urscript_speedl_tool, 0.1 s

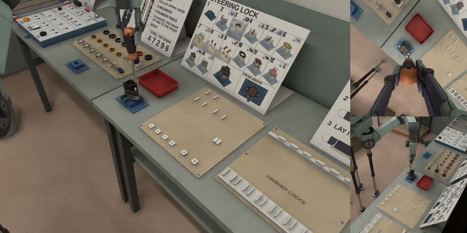R -132 417 800, 0 100 0, 100 0 -9, 31. Base. Camera 682, 0 68 73, 100 0 0

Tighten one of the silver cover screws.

speedl(in_tool([0.000, -0.004, 0.016, -0.01, 0.00, -2.17]), a=5)
rq_move(208)
set_base([0.000, 0.000, 0.00])
